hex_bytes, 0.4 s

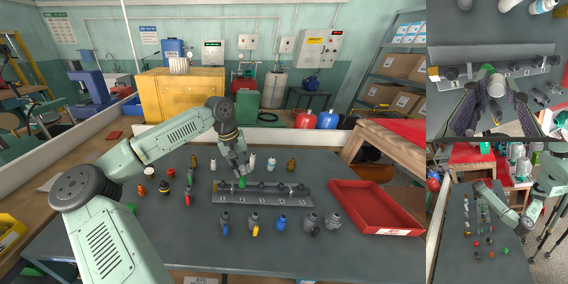R 107 386 422, 37 93 -1, 93 -37 -6, 27. Base. Camera 516, 0 54 84, 100 0 0

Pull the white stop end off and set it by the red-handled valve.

7927AD742800800800DED800800800
